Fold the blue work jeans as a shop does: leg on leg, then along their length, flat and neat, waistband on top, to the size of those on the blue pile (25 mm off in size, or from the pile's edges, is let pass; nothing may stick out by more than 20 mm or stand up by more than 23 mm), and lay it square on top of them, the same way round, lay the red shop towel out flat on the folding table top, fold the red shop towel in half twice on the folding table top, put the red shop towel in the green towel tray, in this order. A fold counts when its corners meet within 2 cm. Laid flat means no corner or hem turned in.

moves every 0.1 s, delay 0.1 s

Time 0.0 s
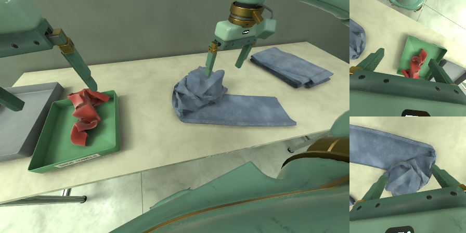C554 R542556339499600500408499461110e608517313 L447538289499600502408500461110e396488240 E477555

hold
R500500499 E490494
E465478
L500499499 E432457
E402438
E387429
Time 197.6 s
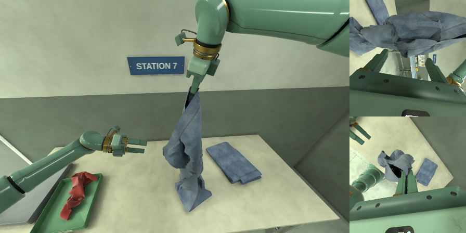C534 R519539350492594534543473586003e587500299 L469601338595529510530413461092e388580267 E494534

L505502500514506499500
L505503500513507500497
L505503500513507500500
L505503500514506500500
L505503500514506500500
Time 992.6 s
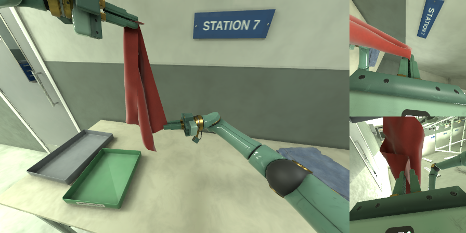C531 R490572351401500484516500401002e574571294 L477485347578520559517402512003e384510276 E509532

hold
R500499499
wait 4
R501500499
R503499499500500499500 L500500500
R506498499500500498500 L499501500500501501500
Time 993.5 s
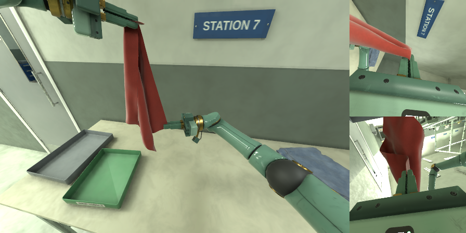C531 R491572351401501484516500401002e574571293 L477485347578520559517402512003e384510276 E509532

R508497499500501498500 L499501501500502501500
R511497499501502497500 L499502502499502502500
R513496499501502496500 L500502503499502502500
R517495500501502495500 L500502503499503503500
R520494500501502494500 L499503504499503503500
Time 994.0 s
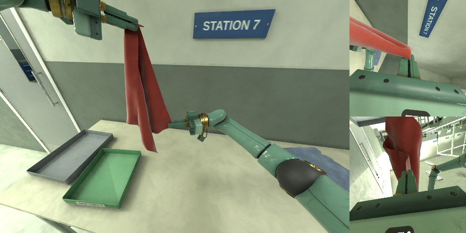C531 R497570351401507488513500401002e582569292 L477486349580524555521403512003e385511278 E509532

R523494500502502493500 L499505504499504503500
R524494499502502492500 L499506505499504503500
R526493499502503491500 L499508505499504504500
R527492499502503491500 L499509506499504505500
R528493500502503491500 L499510506498505505500
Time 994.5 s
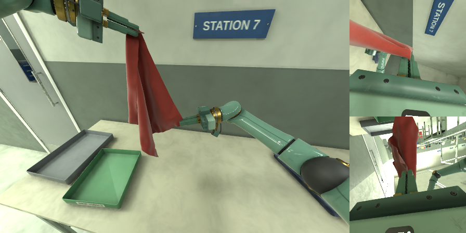C531 R510567351403522493508503400002e594563290 L476490352582531549528405513003e386512281 E509532

R529493501502504490500 L500512506498505505500
R532493501503504489500 L501514507498506505500
R534493501503504489500 L501514507498506505500
R533493501503504489500 L501515507498506506500
R533492502503505488500 L501517507498506506500
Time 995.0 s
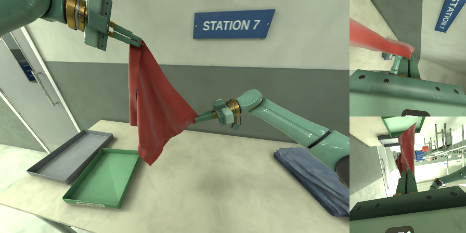C531 R527563352409541502501507400002e606553286 L476498356583540538539409513003e390513286 E509532

R532492502502505488500 L502520507498506506500
R532491502502505488500 L503523508498506506500e509510514
R531491502503504488500 L504525508498506506500
R530491502503504487500 L505526507498506506500e509512514
R529493501503505487500 L506527507498506506500
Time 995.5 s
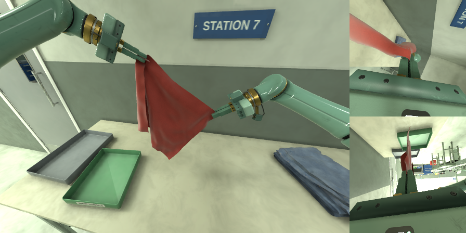C531 R543559354420559512494513401002e613543281 L478510360582550527549414511003e394518293 E509532

R529493500503505488500 L507529507498506506500e511514514
R528494501502505489500 L508529506498505506500
R527494502502504489500 L509529506498505506500
R523494502503504489500 L509528505499505505500
R521494501503504489500 L509528504499506505500e512514512
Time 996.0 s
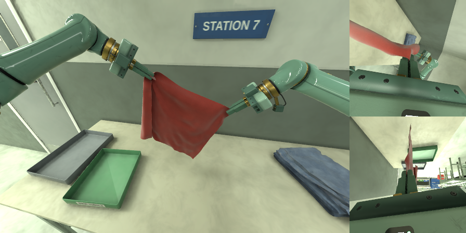C531 R557556355436573522489519402002e617535277 L483526364579560517559420509003e400524300 E509532

R519494501502504490500 L508527505498505505500
R517496501502504490500 L509527505498505505500
R516497501502504491500 L510526504499504504500
R514497500502503492500 L510524503499504504500
R512497499502503493500 L509522503499504504500
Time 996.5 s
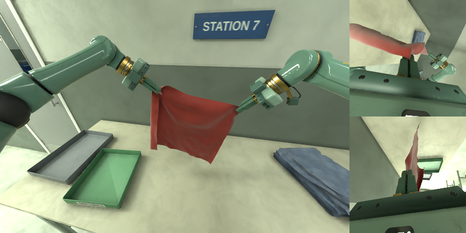C531 R566555356450582529487525404002e618530275 L488541366575566508566425505003e407530305 E509532

R511497500502503493500 L508520503499503503500
R509497501501502494500 L507518502499502503500
R507497500501502495500 L505515502500502503500
R506498500501502496500 L505512502500502502500
R505499500501501497500 L504509501500502501500
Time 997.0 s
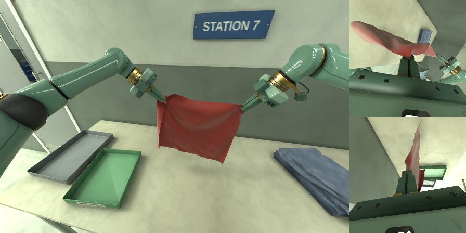C531 R571554356460586533485529405002e619527273 L491550368572570503570428503003e412533308 E509532

R503499500501501498500 L503506500500501501500
L501504500
R501498499500500499500
R500499499
hold
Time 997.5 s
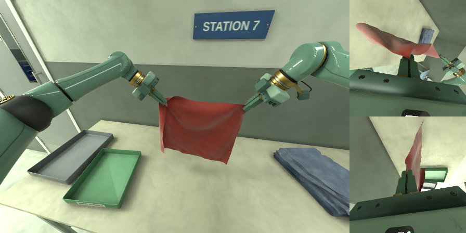C531 R572553356462587533485530406002e618526273 L492552368571570503570429502003e413534309 E509532

R500500499
hold
hold
hold
R500499498
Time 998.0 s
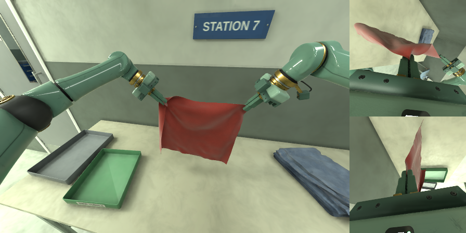C531 R572554356463587533485530406002e618526273 L492552368571570503570429502003e413534309 E509532

hold
R500499499
hold
hold
hold
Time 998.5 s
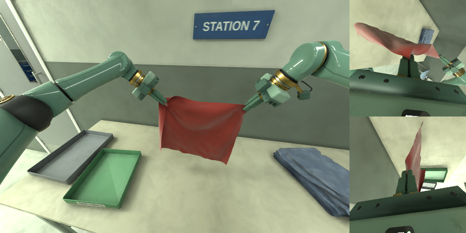C531 R572553356463587533485530406002e619526273 L492552368571570503570429502003e413534309 E509532

hold
E492509
E476527
E464541
E466539
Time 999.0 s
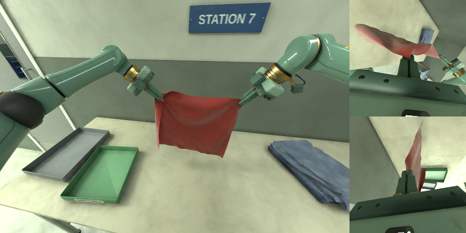C535 R562552361460587530492530405002e615525282 L482551368571570508570429507003e407533303 E504536

hold
hold
hold
hold
hold
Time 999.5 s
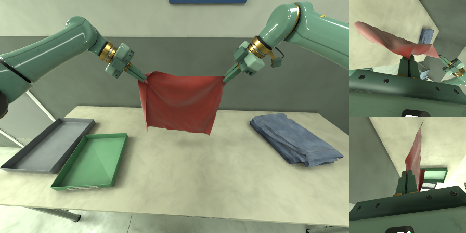C540 R552550366458587527499530405002e611523291 L472549367570570513569429513003e402531296 E500541

hold
hold
hold
hold
hold
hold
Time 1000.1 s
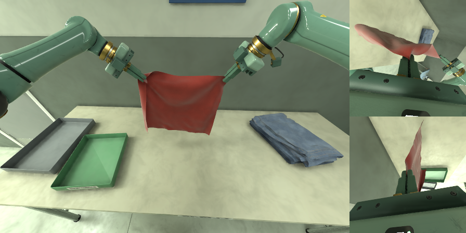C541 R552550366458587527499530405002e611523291 L472549367570570513569429513003e402531296 E500541

hold
hold
hold
hold
hold
hold
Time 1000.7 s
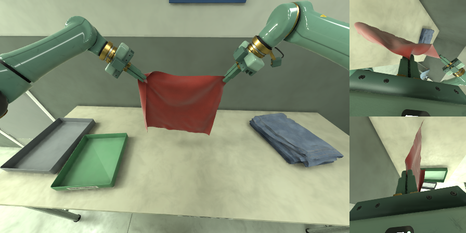C541 R552550366458587527499530405002e611523291 L472549367570570513569429513003e402531296 E500541

hold
hold
hold
hold
hold
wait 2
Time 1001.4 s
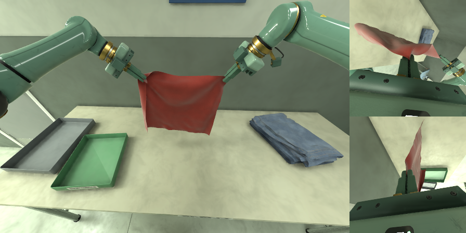C541 R552550366458587527499530405002e611523291 L472549367570570513569429513003e402531296 E500541

hold
hold
R500500500 L501501500494500497500
R500501501 L501502500489499493500e508512505
R500502502 L500503501487498492500
R499502502 L500503500487497492500e509516506
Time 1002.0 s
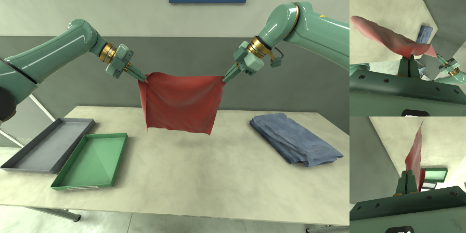C541 R552550367458587527499530405002e610523291 L472549367575566505563426523003e405534298 E500541

R500501501 L501501500488497492500
R501501501 L501502499488498491500e509515506
R501502501 L501502500487498491500
R500502502 L501503501487497492500e511514506
R500501501 L500500501488497492500
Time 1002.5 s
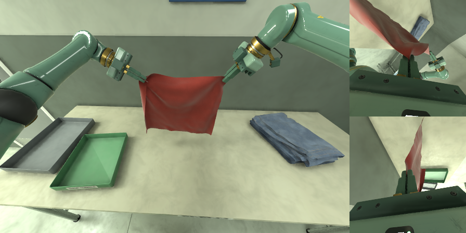C541 R552551367458587527499530405002e610523292 L472550368585553495550425543003e410540301 E500541

R500502500 L500501500487498491500e512511505
R500502500 L500501501487498491500
R500502502 L501502502487498492500
R500501502 L500501502488497492500
R500501501 L500502501488497492500
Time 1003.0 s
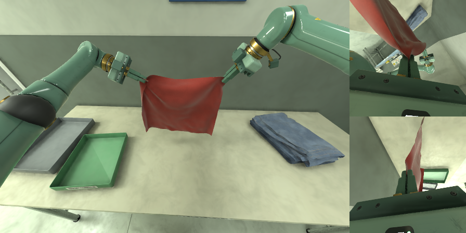C541 R552552368458587527500530404002e609524292 L471550370592537489536430562003e416545303 E500541

R500501501501501500500 L499501501487498491500
R500501501 L500501502487498491500
R501501501 L500502502488498492500
R500501501 L500501502488497492500
R500501501 L499500502487497492500
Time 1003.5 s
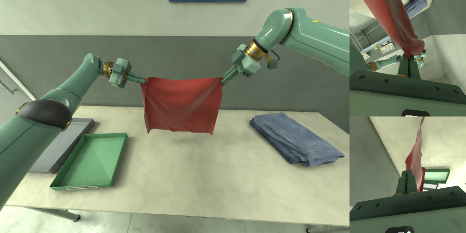C541 R552553369458586528499530405002e609524292 L471551371597519487522442578003e422549305 E500541

R500501501 L499501502487498492500
R501502501 L499501502487498491500e514494503
R501502501 L500502501488498492500
R500501501 L500501501488498492500
R499501501 L499501502487497492500
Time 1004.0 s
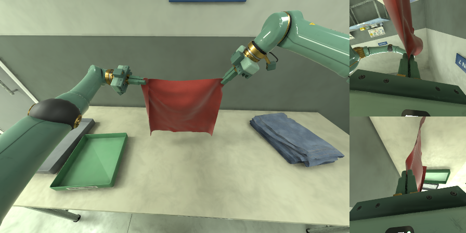C541 R552554370458586528499530405002e609525293 L470553373599500488511459591003e427549306 E500541

R499502501 L499500503487497491500e502507499
R500502501 L498501502488498491500e500511498
R500501501 L498501502488498492500
R500501501 L497501503488498493500
L498500502492498495500
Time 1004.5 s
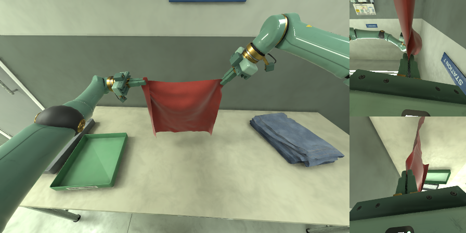C541 R552555371458586528499530405002e608525294 L469554375598483494502480598003e427554305 E500541

hold
L500500499500500499500
hold
hold
hold
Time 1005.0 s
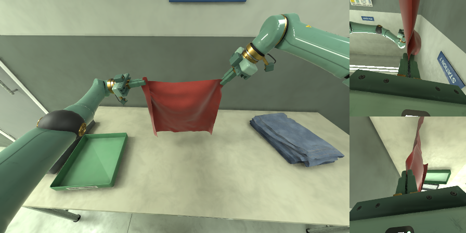C541 R552555371458586528499530405002e608525294 L468554375598481495501482598003e427556305 E500541

hold
hold
hold
hold
hold
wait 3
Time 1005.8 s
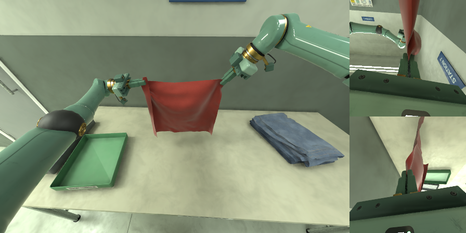C541 R552555371458586528499530405002e608525294 L469554375598481495501482598003e427556305 E500541

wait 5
R500498499 L500498500
Re500502500 Le497514498
L500498499e494525496
Re500507501 Le493528497
Re500507502 Le494524499
R500498499e499509502 Le494526500
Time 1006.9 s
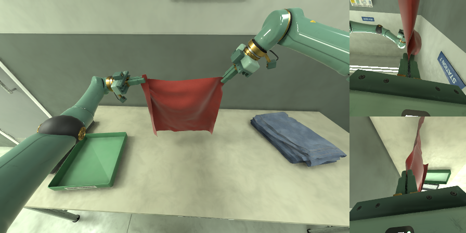C541 R552551370458586528499530405002e608524293 L469550374598481495501482598003e424563303 E500541

Re499509502 Le494525501
Re499510503 Le494525502
Re499511503 Le494524502
Re499511503 Le494523503
R500499499e499510503 Le495522504
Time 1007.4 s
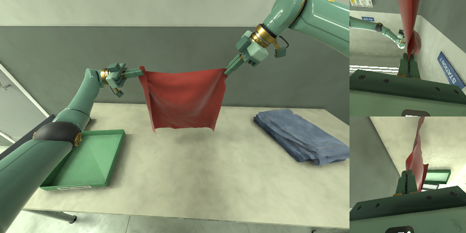C541 R552541367458586528499530405002e607519291 L469540371598481496501482598003e421565301 E500541

Re498510503 Le496519504
Re498509503 L500499499e497516504
R499500500e499507502 Le497513503
Re499506502 L500500499e498511503
hold
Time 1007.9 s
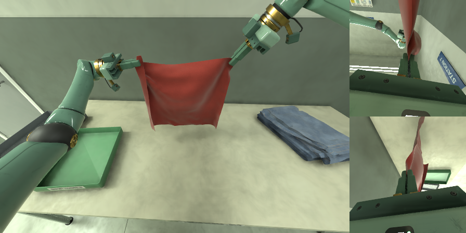C541 R552532364458586528499530405002e606514289 L469530368598481495501482598003e419564300 E500541

R500500499e500503500 L500500500e499505501
hold
hold
hold
hold
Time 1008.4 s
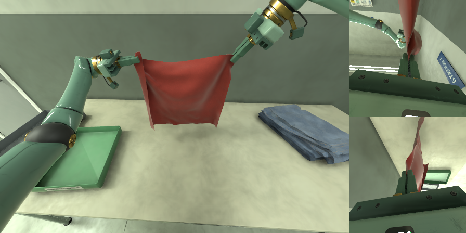C541 R552530363458586528499530405002e606513289 L469529367598481495501482598003e419563299 E500541

L500500499
hold
hold
hold
R501499489500500501500 L500500488499500502500e497513493
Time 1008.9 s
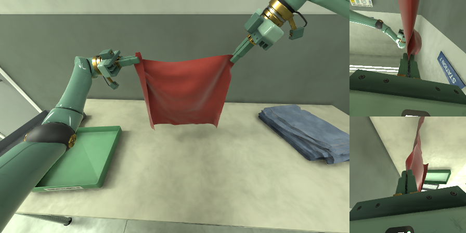C541 R552530363458586528499530405002e606513289 L469529367598481495501482598003e419563299 E500541

R501499478499500501500 L500500476498500503500
R500499472498500500500 L500500471498499503500e490526485
R498499472497499500500 L499499472498500503500
R498501473497499500500 L499500473497501503500
R499502474497500500500 L500501473497501503500
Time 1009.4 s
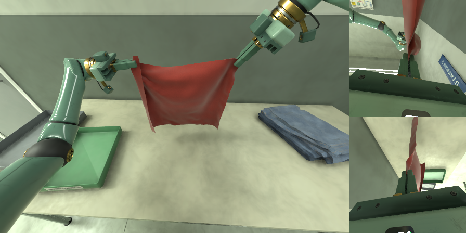C541 R552531350458587525499527404002e614514283 L469529354599487497501487599003e414575292 E500541

R500501473497500500500 L500502473498500503500
R500500472 L499502473498500504500
R499500472498499500500 L499501473498501504500
R499501473497500500500 L500500472497501503500
R499501474497500500500 L499500473497500503500
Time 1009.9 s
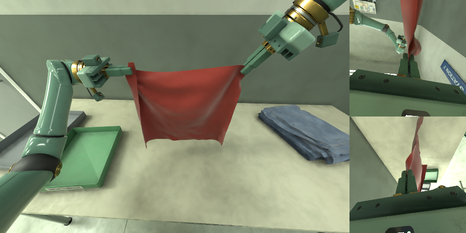C541 R552531336458588522499524403002e620515277 L469530340600493498502491600003e406581284 E500541

R499500474497500500500 L499501473498500503500
R500499474 L499501474498501504500
R501501474498499500500 L500500475498501504500
R501502474497499501500 L500499475498501503500
R500501473497500501500 L499499474497500503500
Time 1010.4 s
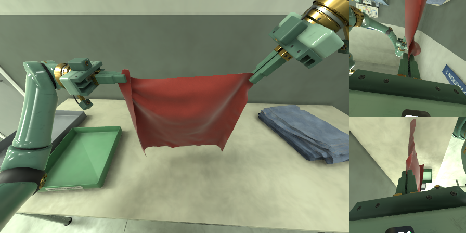C541 R552532323457589518499520402002e625517271 L469531327600499498502495600003e399583277 E500541

R499501473497500500500 L498500473497500503500
R498500474497500500500 L498501473498500504500
R499500474497500500500 L499500474498501504500
R500500474 L499499475498501503500e489499490
R501500474498500500500 L499500474497500503500
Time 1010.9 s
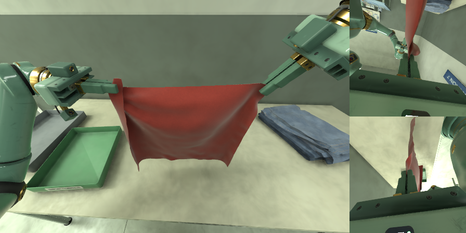C541 R552532309457589515499516401002e629519266 L468531313600505498502500600003e392582270 E500541

R500500474497499500500 L498501473497500503500
R500500473497499500500 L498501473498501504500
R499501473497500500500e506499488 L500501474498501504500
R500500473497500500500 L500501474497500504500e490497487
R500499474497500500500 L499500473498500503500
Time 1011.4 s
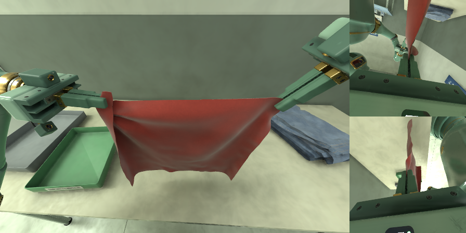C540 R552533295457590511499511401002e632519261 L468532299599512499501505600003e385581262 E500541

R500500474497500500500 L499500474498500503500
R499501476 L499500476498501503500
R500501485 L499500484498501502500
R500500495
R500500500
